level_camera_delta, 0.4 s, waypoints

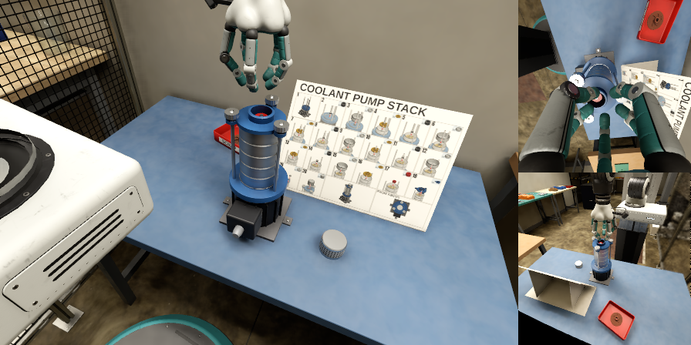R 4 225 506, 0 100 0, 99 0 10, 37, tips 0 -26 146, 25 -8 146, 16 21 146, -16 22 147, -25 -8 147. Base. Camera 584, 2 68 73, 100 -3 0

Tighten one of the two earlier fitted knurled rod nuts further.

R480495485499408501501t500500500i500500501m500500500r500500500l500501500 B500500500
